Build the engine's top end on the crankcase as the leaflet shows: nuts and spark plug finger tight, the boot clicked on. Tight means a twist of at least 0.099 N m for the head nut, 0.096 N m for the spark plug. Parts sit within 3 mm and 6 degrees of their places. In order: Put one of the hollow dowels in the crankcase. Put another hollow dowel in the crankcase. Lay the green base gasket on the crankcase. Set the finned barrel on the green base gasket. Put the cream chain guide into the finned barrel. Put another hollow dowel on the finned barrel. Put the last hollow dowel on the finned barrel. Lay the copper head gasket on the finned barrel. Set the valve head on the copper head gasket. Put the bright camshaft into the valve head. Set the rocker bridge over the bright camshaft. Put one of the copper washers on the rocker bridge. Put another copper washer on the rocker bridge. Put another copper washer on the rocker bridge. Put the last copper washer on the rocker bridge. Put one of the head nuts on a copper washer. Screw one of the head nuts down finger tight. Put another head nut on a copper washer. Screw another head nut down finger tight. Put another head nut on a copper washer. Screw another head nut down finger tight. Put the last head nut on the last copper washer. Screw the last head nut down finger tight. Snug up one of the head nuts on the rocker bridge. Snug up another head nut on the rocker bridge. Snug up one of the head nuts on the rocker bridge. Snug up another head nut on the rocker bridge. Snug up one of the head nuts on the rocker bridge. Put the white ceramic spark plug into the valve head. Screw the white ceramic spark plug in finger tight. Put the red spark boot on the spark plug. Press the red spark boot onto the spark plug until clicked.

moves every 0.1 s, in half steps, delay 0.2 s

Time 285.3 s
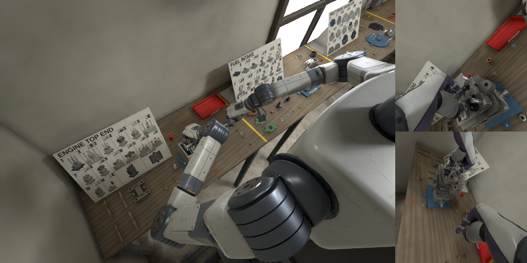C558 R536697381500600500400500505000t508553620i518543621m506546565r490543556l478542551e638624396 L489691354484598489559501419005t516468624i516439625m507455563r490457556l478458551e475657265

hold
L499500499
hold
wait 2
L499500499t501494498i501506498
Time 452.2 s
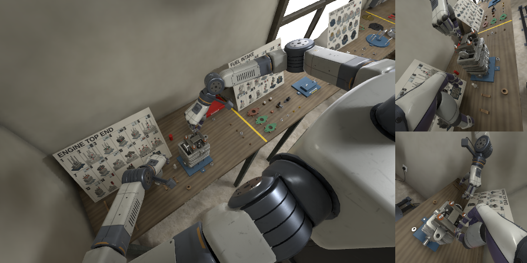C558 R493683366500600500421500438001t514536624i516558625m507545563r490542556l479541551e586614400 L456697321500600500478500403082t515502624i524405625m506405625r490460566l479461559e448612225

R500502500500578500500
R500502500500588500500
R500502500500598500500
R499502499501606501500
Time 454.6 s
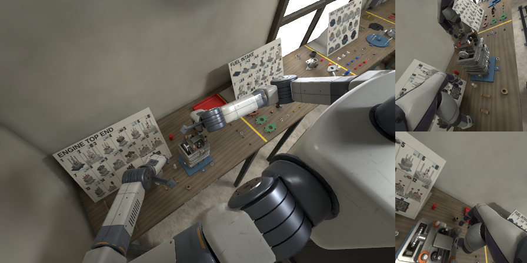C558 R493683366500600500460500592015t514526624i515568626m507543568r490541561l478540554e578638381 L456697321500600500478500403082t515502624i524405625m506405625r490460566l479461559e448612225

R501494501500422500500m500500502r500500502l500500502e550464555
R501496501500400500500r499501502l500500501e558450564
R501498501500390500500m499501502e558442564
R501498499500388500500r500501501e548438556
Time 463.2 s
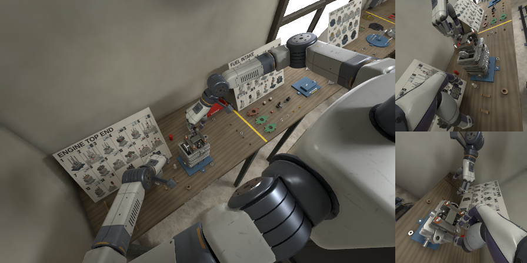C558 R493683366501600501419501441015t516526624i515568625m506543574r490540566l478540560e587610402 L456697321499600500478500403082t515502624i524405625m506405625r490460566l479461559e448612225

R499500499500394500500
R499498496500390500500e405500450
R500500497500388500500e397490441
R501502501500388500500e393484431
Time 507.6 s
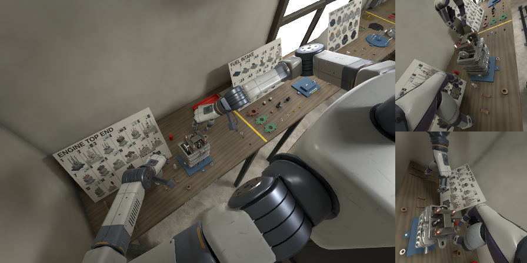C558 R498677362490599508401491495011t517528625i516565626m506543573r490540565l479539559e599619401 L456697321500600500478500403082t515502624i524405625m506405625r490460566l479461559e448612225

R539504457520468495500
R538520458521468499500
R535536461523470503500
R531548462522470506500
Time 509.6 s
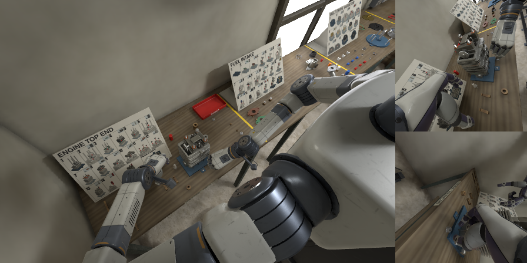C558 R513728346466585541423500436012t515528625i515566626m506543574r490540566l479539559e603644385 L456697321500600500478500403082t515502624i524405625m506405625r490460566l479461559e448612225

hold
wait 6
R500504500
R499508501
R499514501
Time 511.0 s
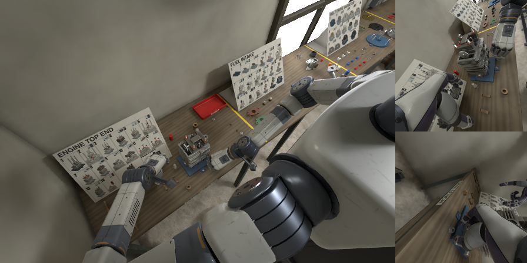C558 R513731346466585540424500436012t515528625i515566626m506543574r490540566l479539559e603645384 L456697321500600500478500403082t515502624i524405625m506405625r490460566l479461559e448612225

R500514503
R499508501
R499506501
hold
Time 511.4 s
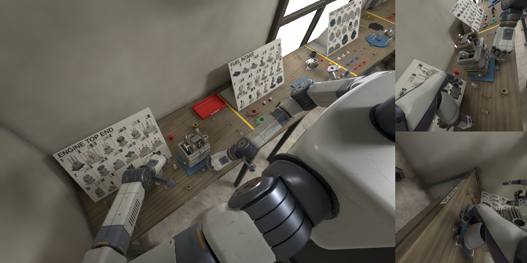C558 R513735347466585540424500436012t515528625i515566626m506543574r490540566l479539559e604647382 L456697321500600500478500403082t515502624i524405625m506405625r490460566l479461559e448612225

hold
hold
R501500499
R503500497
hold
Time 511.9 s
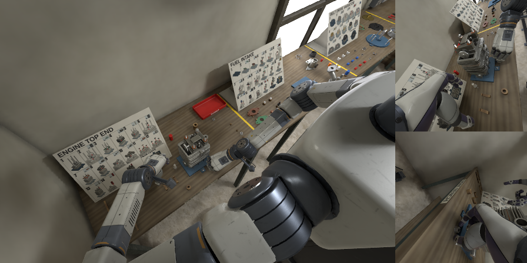C558 R512736347466585540424500436012t515528625i515566626m506543574r490540566l479539559e604648381 L456697321500600500478500403082t515502624i524405625m506405625r490460566l479461559e448612225

hold
hold
Rt500507500i500494500
hold
Rt500506500i501494500
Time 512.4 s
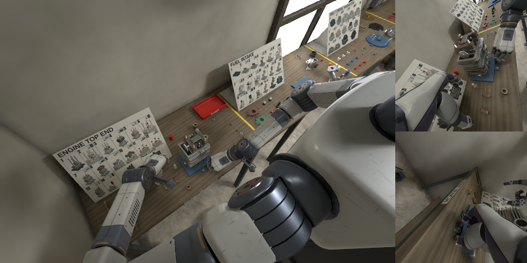C558 R513736346466585540424500436012t515528625i515566626m506543574r490540566l479539559e604648381 L456697321500600500478500403082t515502624i524405625m506405625r490460566l479461559e448612225

Rt500506500i501494500
Rt500502499i500497499
Rt501507498i501494498r500500499
Rt501512496i502489496m500500497r500500497l500500498
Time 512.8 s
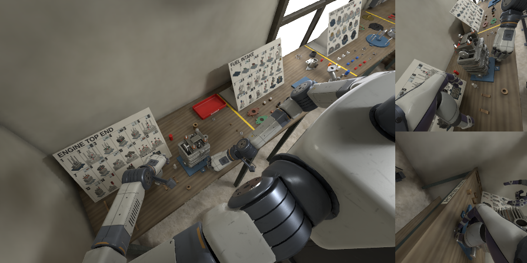C558 R513736346466585540424500436002t515535625i516560626m506543574r490540566l479539559e604648381 L456697321500600500478500403082t515502624i524405625m506405625r490460566l479461559e448612225

Rt501516495i502486495l501500497
Rt501512496i502488496m500500497r500500497
Rt501510497i501489497m500500497r500500497l501501497
Rt501506498i501493498m500500497
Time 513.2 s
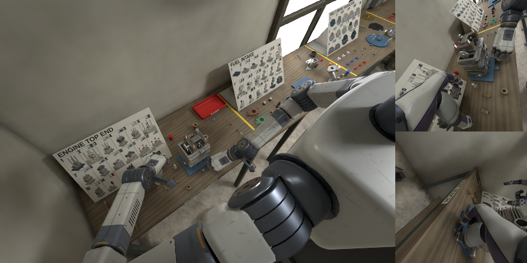C558 R513736346466585540424500436000t515536625i516559626m506544571r490540563l479539557e604648381 L456697321500600500478500403082t515502624i524405625m506405625r490460566l479461559e448612225

Rm500500497r500500497l500500498
Rm500500497r500501497l500500498
Rt501508498m500500497l500501498
R501490499
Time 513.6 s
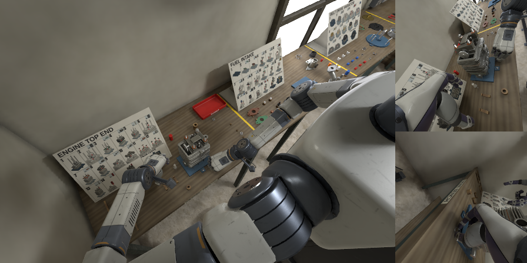C558 R513736346466585540424500436001t515535625i516559626m507544568r490541560l479540554e604648381 L456697321500600500478500403082t515502624i524405625m506405625r490460566l479461559e448612225

R500480497
R502466496
R500456494e492476524
R502442490e491468531
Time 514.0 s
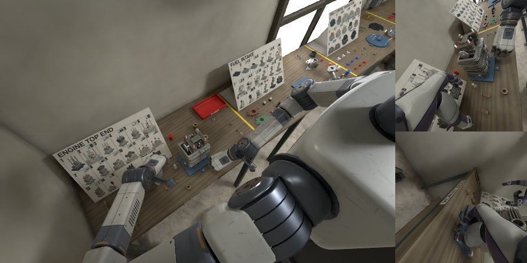C558 R513733346466585540424500436001t515535625i516559626m507544566r490541558l479541553e604647382 L456697321500600500478500403082t515502624i524405625m506405625r490460566l479461559e448612225

R499432487
R499422484
R498414483
R496406482
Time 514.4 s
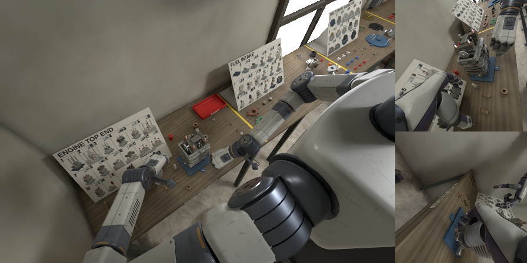C558 R513722344466585540424500436001t515535625i516559626m507544566r490541558l479541553e603642387 L456697321500600500478500403082t515502624i524405625m506405625r490460566l479461559e448612225

R492400480e475454529
R486396483e470450529
R483394485t501509497i502491497m500501499r500501499e468448528
R479400492499502501500t501510497i502490497m500501498r500501498l500501499e468450525
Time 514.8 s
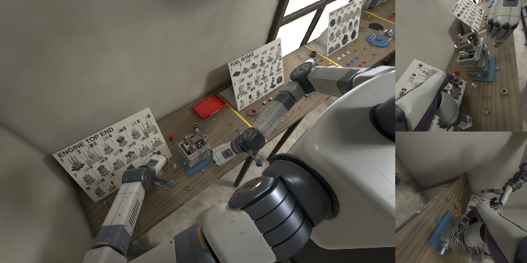C558 R512704341466585540424500436001t515535625i516559626m507544566r490541558l479541553e601634393 L456697321499600500478500403082t515502624i524405625m506405625r490460566l479461559e448612225

R473402498t501507498i501493498
R470406501m500499500
R466412502497500500500m500500501r500500501l500500501
R455434510m500500501
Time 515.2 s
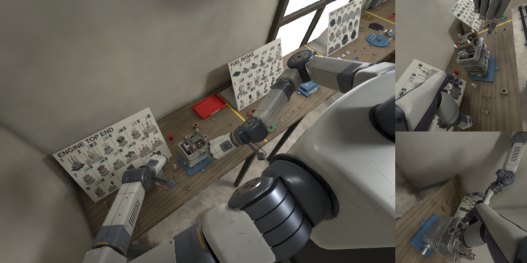C558 R508685339465585540423498436002t515536625i516559626m507545564r490542557l479542552e595624398 L456697321500600500478500403082t515502624i524405625m506405625r490460566l479461559e448612225

R443462519
R439490523
R446510521499500501500
R459520515e478500491
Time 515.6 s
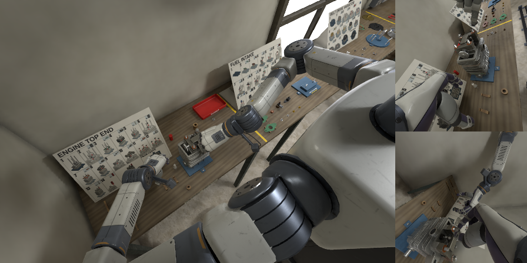C558 R499674341465585539423498436001t515536625i516559626m507545565r490542558l479542553e588616400 L456697321499600500478500403082t515502624i524405625m506405625r490460566l479461559e448612225

R474522508t501508498i501492498
R486516503t501507498
R493510501
R496506501
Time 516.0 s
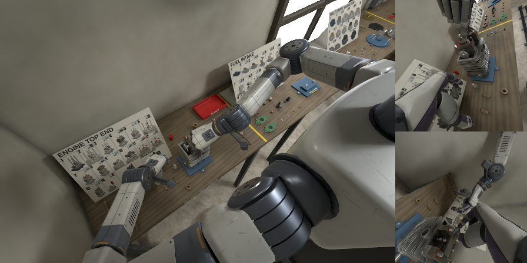C558 R491677344465585538423497436001t516536625i516559626m507545565r490542558l479542553e583615399 L456697321499600500478500403082t515502624i524405625m506405625r490460566l479461559e448612225

R497504500i501492497
hold
hold
hold
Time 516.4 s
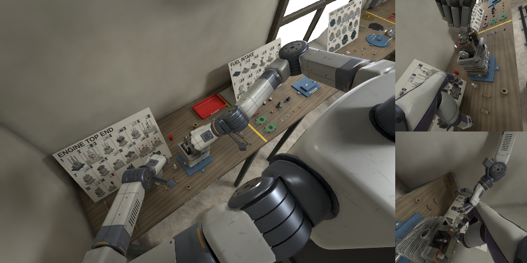C558 R491678344465585538423497436001t516535625i516559626m507545565r490542558l479542553e582616398 L456697321500600500478500403082t515502624i524405625m506405625r490460566l479461559e448612225

R500502500
R500504500
R500506500
R500506500
R500506500
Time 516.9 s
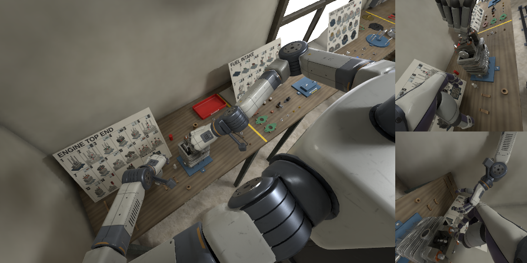C558 R491678344465585538423497436002t516535625i516559626m507545565r490542558l479542553e582616398 L456697321500600500478500403082t515502624i524405625m506405625r490460566l479461559e448612225

R500506500
R500506500
R500506500
R500506500
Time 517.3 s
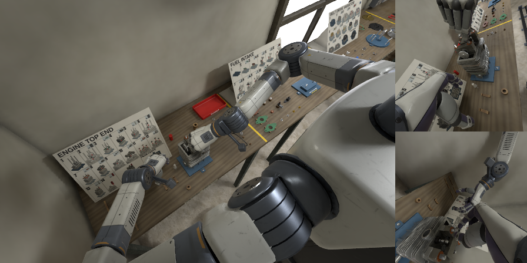C558 R491679344465585538423497436002t516535625i516559625m507545565r490542558l479542553e583617398 L456697321500600500478500403082t515502624i524405625m506405625r490460566l479461559e448612225

R500506500
hold
R500504500
hold
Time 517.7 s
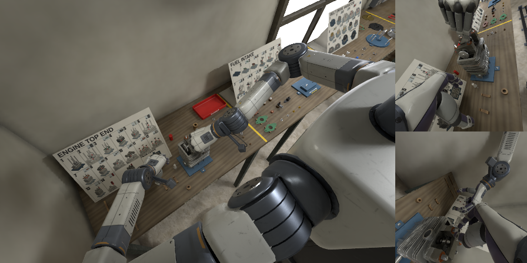C558 R491681344465585538423497436002t516535625i516559625m507545565r490542558l479542553e583618397 L456697321500600500478500403082t515502624i524405625m506405625r490460566l479461559e448612225

hold
hold
Rt500506498i501495498
Rt500502500i500498500
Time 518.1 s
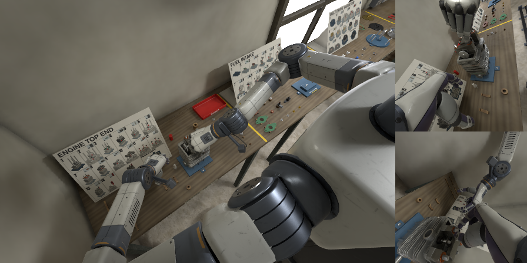C558 R491681344465585538423497436002t516535625i516559626m507545565r490542558l479542553e583618397 L456697321500600500478500403082t515502624i524405625m506405625r490460566l479461559e448612225

Rt500499500i500501500
Rt500497500i499503500
Rt500495500i499505500
Rt500492500i499507500m500499503r500498503l500498502
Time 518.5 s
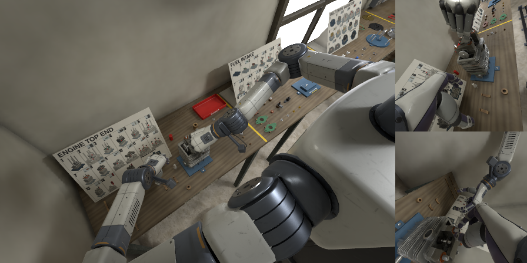C558 R491681344465585538423497436003t515534625i515560626m507545565r490542558l479542553e583618397 L456697321500600500478500403082t515502624i524405625m506405625r490460566l479461559e448612225

Rt500495500i500504500m500499505r500498504l500498503
Rm500501504r500499502l500499502
Rm499501504r500500502l500500502
Rm499500502r500500502
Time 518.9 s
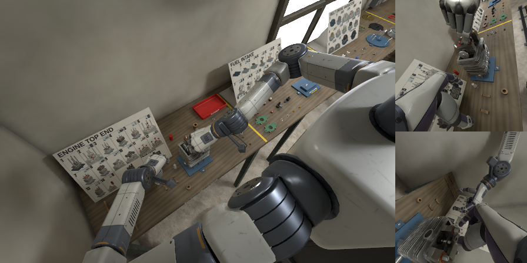C558 R491681344465585538423497436013t515527625i515566626m507544568r490541561l478540554e583618397 L456697321500600500478500403082t515502624i524405625m506405625r490460566l479461559e448612225

R499500501499500499500m500500502l500500502
R499498501492500491500m500500502r500500504l501499503
R498498504483498483500
R496498504477496475500
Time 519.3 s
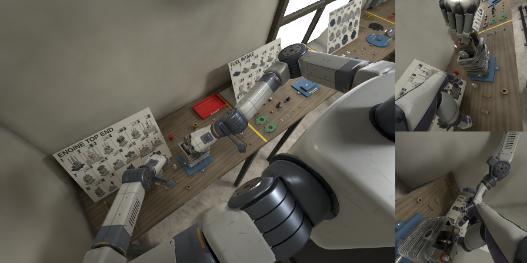C558 R491681344465585538423497436013t515527625i515566626m506544571r490540563l478540556e583618397 L456697321500600500478500403082t515502624i524405625m506405625r490460566l479461559e448612225

R494498506471496472500m500499501l500500501
R494498506468496470500
R493498507468496470500m500499501e460426499
R491496508470498471500m500500501e470454495
